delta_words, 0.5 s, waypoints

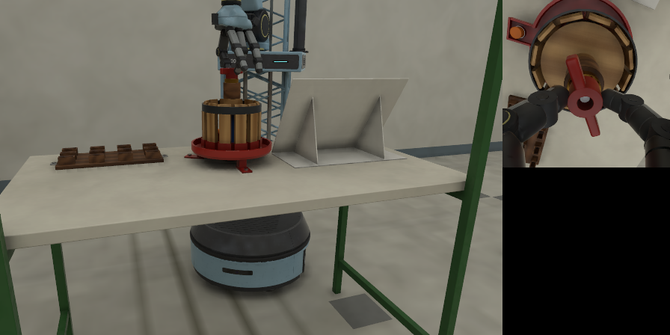R -57 30 1215, 3 100 -3, 57 -4 -82, 31, tips 0 -30 175, 30 94 176, 0 25 177, -30 108 170. Base. Camera 1063, 0 28 96, 100 -2 0

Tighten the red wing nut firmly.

R left 1 cw 1 open 12t500492500i500509495m500509500r500505497 B500500500
